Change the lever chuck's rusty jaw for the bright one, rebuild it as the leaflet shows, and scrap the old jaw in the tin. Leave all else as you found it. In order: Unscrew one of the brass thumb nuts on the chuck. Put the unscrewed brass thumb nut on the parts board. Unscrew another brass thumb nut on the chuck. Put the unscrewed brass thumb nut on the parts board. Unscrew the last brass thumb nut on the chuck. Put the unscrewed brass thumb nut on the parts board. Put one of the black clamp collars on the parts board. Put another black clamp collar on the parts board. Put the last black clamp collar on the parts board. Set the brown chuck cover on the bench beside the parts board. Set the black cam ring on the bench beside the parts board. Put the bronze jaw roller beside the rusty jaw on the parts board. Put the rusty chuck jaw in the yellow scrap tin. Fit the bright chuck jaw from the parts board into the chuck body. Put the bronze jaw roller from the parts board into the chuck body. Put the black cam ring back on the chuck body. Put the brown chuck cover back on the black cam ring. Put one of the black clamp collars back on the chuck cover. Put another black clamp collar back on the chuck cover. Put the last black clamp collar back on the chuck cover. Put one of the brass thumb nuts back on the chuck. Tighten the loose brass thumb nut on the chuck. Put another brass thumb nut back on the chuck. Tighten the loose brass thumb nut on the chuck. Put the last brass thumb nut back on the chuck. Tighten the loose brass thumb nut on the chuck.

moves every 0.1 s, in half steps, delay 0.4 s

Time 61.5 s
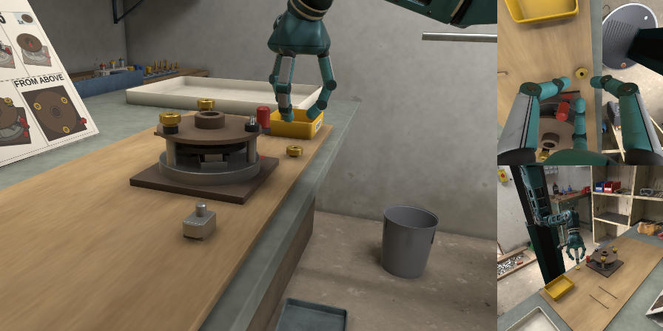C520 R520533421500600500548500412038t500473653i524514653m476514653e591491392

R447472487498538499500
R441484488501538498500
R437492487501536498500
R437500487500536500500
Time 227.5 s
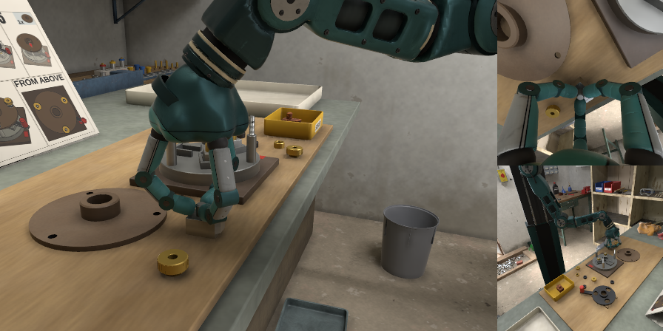C520 R488551352500600500600500502013t500486635i513507636m487507636e566497379

hold
hold
hold
R500498500
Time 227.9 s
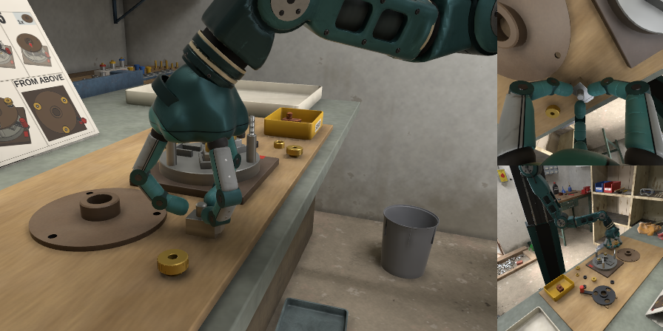C520 R488551352500600500600500502027t500478636i519511636m481511636e566497379

R500496500500512500500
R499492502500534500500
R500494500501556498500
R500496500501572498500
R500498500500584500500
R500500500500592500500
R500500500500594500500
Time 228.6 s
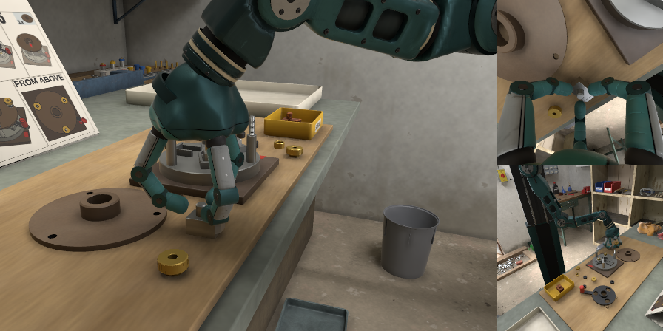C520 R488550352500600500599500487027t500478636i519511636m481511636e565496377

R498500499500590500500
R498500499500582500500
R500500500501570498500
R500498500501548498500
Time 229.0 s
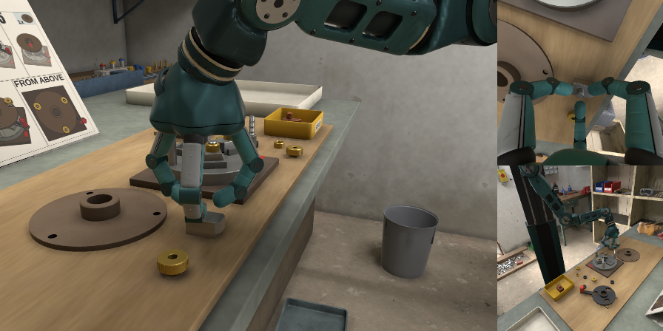C520 R488550352500600500569500427027t500478636i519511636m481511636e558492371

R500498500501522498500
hold
R502500501500500500500
hold
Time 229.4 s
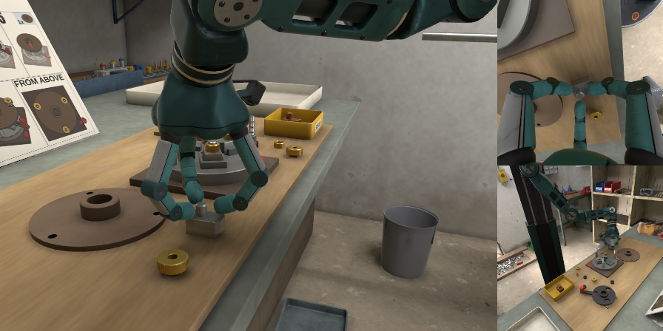C520 R488550352500600500529500404027t500478636i519511636m481511636e550487367

hold
hold
hold
hold
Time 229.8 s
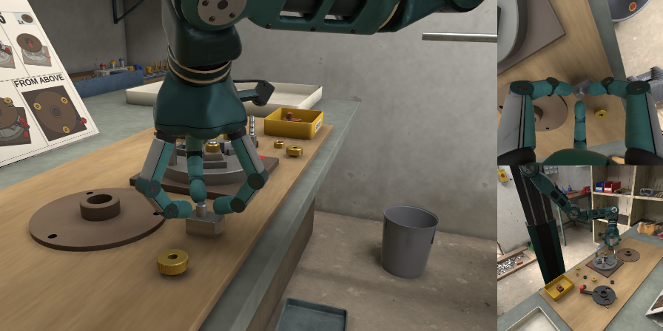C520 R488550352500600500523500403027t500478636i519511636m481511636e550486367

R501502498
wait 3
R498504499
R500508497500502500500
R501508498
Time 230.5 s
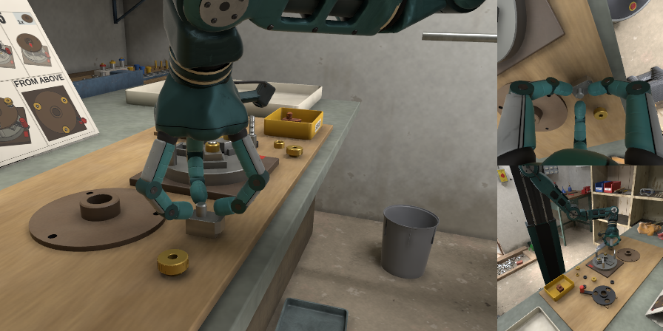C520 R488550352500600500524500403027t500478636i519511636m481511636e550486367

hold
hold
hold
Rt500506500i496498500m504498500
hold
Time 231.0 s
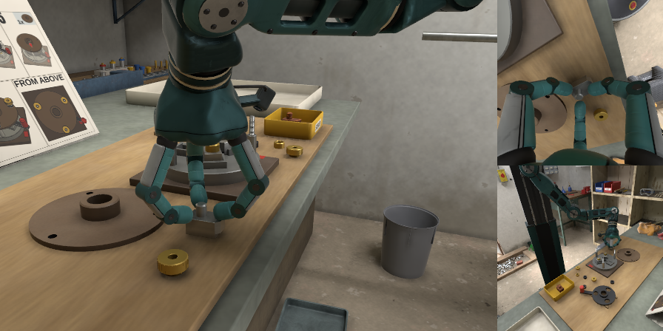C520 R488552351500600500523500403027t500478636i519511636m481511636e549486366

Rt500505500i496498500m504498500
Rt500504500i496498500m504497500
Rt500503500i496498500m504498500
Rt500504500i496498500m504497500
Rt500499500i496497500m504497500
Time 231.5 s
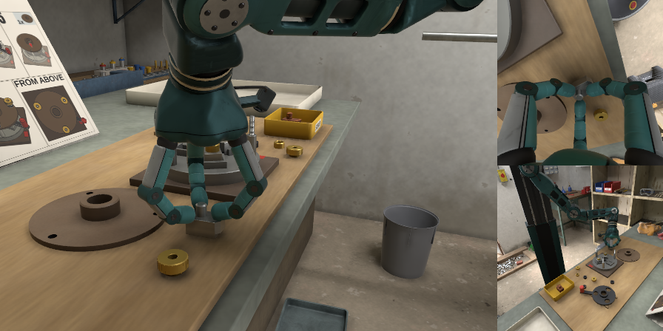C520 R488552351500600500523500403018t500484636i515509636m485509636e549486366

Ri496497500m504497500
Rt500500499i499500499m501500499
Rt500504498i497498497m504498497
Rt500507496i494496494m507496494
